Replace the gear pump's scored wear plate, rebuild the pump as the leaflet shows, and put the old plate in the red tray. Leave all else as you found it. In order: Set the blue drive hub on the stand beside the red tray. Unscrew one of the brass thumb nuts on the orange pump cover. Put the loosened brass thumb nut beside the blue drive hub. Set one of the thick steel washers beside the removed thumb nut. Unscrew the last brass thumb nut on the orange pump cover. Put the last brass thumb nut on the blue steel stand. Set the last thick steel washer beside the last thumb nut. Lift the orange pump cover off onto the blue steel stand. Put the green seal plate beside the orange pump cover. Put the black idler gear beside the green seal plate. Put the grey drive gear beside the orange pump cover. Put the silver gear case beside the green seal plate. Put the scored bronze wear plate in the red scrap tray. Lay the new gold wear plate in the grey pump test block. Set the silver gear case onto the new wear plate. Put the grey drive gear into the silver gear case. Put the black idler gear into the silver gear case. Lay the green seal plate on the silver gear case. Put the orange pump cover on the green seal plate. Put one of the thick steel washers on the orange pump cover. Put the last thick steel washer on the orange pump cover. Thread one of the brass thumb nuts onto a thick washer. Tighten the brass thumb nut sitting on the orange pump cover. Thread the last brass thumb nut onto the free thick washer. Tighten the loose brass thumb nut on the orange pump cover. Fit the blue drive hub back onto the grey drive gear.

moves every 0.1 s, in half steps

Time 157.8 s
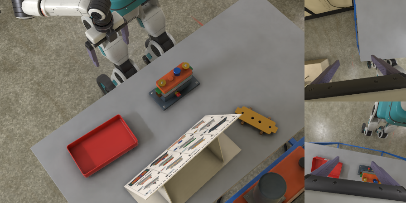C564 R446853472500600500575500566128e378808494 L609881582500600499425499434128e561811639

hold
B503500500
B510500500
B514500500
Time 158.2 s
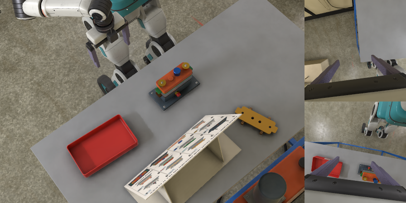C564 R448853470501600500575499566128e379808492 L611881580500600499425499434128e562811637

B510500500
hold
B500500500
B501500500
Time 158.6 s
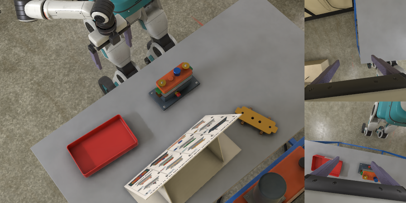C564 R449853468501600500575499566128e381808490 L612881579500600499425499434128e564811635

B503500500
B504500500
B505500500
B506500500
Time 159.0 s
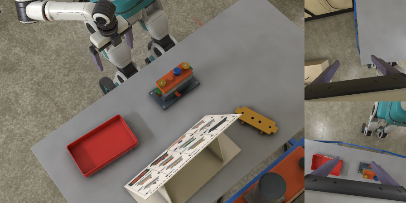C564 R451853467501600500575499566128e382808489 L614881577500600499425499434128e565811634

B506500500
B507500500
B508500500
B508500500
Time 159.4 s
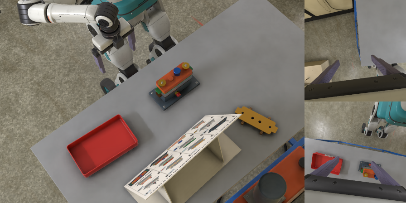C564 R453853464501600500575499566128e384808487 L616881575500600499425499434128e567811632

B509500500
B509500500
B510500500
B510500500
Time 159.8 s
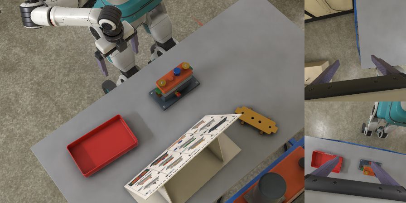C564 R456853461501600500575499566128e387808484 L619881572500600499425499434128e569811629

B510500500
B510500500
B511500500
B511500500
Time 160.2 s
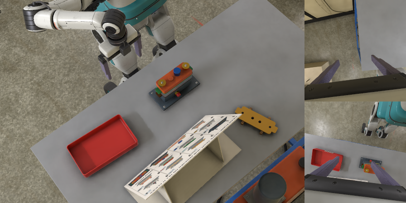C564 R459853458501600500575499566128e390808480 L622881568500600499425499434128e572811625

B510500500
B510500500
B510500500
B510500500
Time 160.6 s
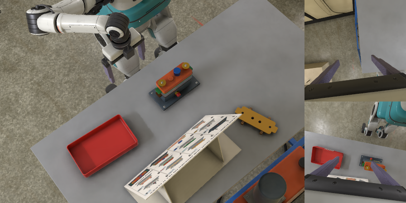C564 R462853454500600500575499566128e393808477 L625881565500600499425499434128e576811622

B509500500
B509500500
B508500500
B508500500
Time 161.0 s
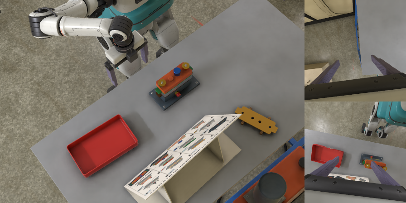C564 R464853451500600500575499566128e395808474 L627881562500600499425499434128e578811619

B507500500
B506500500
B505500499
B505500499
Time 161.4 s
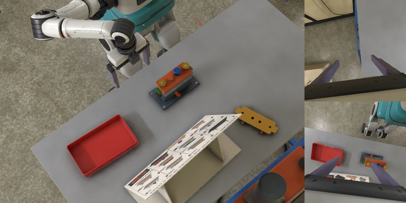C564 R466853449500600500575499566128e397808472 L629881560500600499425499434128e580811616

B504500500
B503500501
B502500500
hold
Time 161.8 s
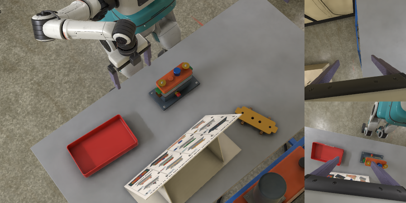C564 R467853448500600500575499566128e398808470 L630881559500600499425499434128e581811615

hold
hold
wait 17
R499500502500502500500
R497498501501504498500
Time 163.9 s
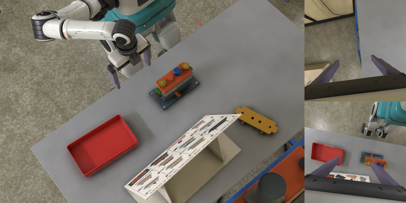C564 R467853449501600500576499565128e398808471 L630881559500600499425499434128e581811615

R494496501501508496500
R493496503502510494500e483498511
R492496504502512494500
R491494506503516492500e480498513
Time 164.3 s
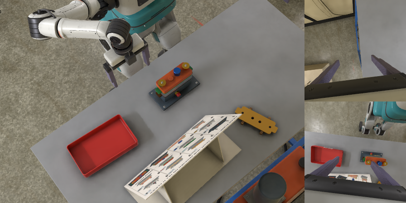C564 R465852449505600501581495558128e395808472 L630881559500600499425499434128e581811615

R490494508506520492500
R490492508507522490500e473502516
R489492509508522488500e470504521
R488492511507524486500e467508521
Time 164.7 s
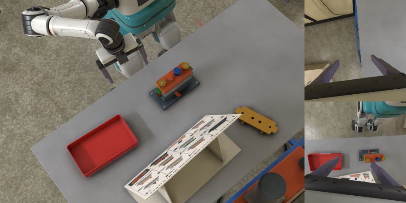C564 R463851451515599505589485543128e389809476 L630881559499600499425499434128e581811615

R489492512510526485500e463510519
R493492514513528484500e463512519
R493492517514530483500e462516521
R497490519518530481500e461522520
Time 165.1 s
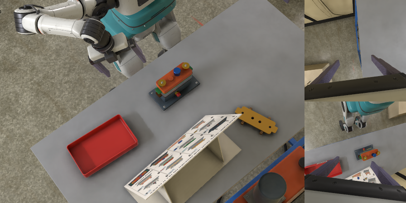C564 R461849455529595509593469520128e380812480 L630881559499600499425499434128e581811615

R497488522520530480500e462524518
R501488524523530479500e463528519
R505486525525530476500e463532519
R508484527530528477500e466534516
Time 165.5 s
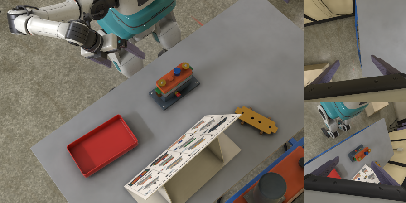C564 R461846460549586517587452491128e372819484 L630881559499600499425499434128e581811615

R511482531532526478500e469538511
R515480532534526477500e473542508
R517476535539522478500e475544505
R518472538540518479500
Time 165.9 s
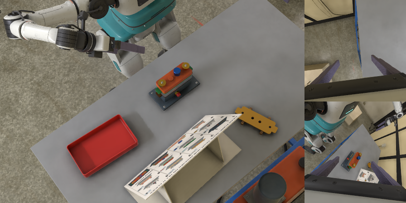C564 R465841468567569528574445461128e365828486 L630881559499600499425499434128e581811615

R520468539542516480500
R523466542545514479500e488546497
R522462543545510482500e495548489
R521462545546504485500e502546482
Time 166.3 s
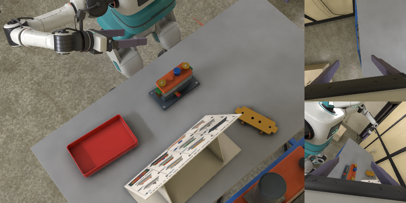C564 R469833477579546541561453436128e362838486 L630881559499600499425499434128e581811615

R520464539545500489500e507546476
R520468532542496494500e515544467
R519478525537492498500e526540457
R523492515529488503500
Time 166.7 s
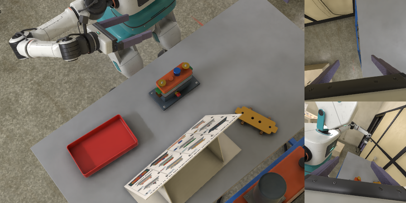C564 R474828484578529556563472427128e366848479 L630881559500600499425499434128e581812615

R531506508521484509500e550528442
R539520502512482515500e564516437 Le500492500
R548532500503482521500
R558542503496482528500e590488433 Le500504500
